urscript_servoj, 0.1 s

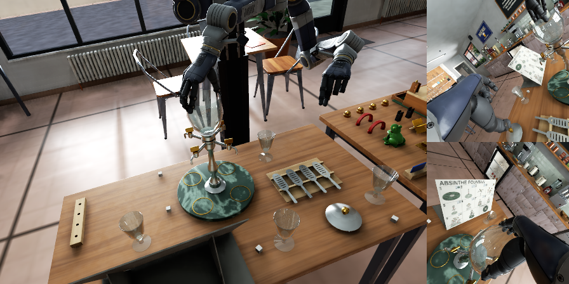R joints -63 92 90 115 -100 -53 15, 435 -277 397, 1 0 -100, 44 -90 1, 96, tips 16 -12 123, 20 107 124, 3 102 125, -12 100 122, -27 98 106. L joints 61 24 -64 104 66 -60 -43, 501 98 330, 32 -38 -86, -56 66 -50, 48, tips 15 -4 124, 15 -89 125, 6 -43 74, -10 -40 66, -21 -39 59. Torso joints 697. Base. Camera 1110 -420 765, -78 18 -61, 30 95 -10
servoj([-1.0974, 1.6053, 1.5677, 2.0054, -1.7503, -0.9223, 0.2543]) # right
rq_move(0) # right
set_thumb([0.016, -0.012, 0.123]) # right
set_index([0.020, 0.107, 0.124]) # right
set_middle([0.003, 0.102, 0.125]) # right
set_ring([-0.012, 0.100, 0.122]) # right
set_little([-0.027, 0.098, 0.106]) # right
servoj([1.0700, 0.4114, -1.1216, 1.8180, 1.1466, -1.0459, -0.7437]) # left
rq_move(129) # left
set_thumb([0.015, -0.004, 0.124]) # left
set_index([0.015, -0.089, 0.125]) # left
set_middle([0.006, -0.043, 0.074]) # left
set_ring([-0.010, -0.040, 0.066]) # left
set_little([-0.021, -0.039, 0.059]) # left
set_torso([0.697])
set_base([0.000, 0.000, 0.0000])

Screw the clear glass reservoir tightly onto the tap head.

servoj([-1.0979, 1.5926, 1.5837, 2.0004, -1.7457, -0.9189, 0.2741]) # right
rq_move(25) # right
set_thumb([0.015, 0.003, 0.126]) # right
set_index([0.020, 0.101, 0.126]) # right
set_middle([0.004, 0.098, 0.126]) # right
set_ring([-0.013, 0.098, 0.122]) # right
set_little([-0.027, 0.099, 0.105]) # right
servoj([1.0764, 0.4042, -1.1284, 1.8113, 1.1480, -1.0409, -0.7572]) # left
set_little([-0.021, -0.039, 0.060]) # left
set_torso([0.701])
set_base([0.000, 0.000, 0.0002])
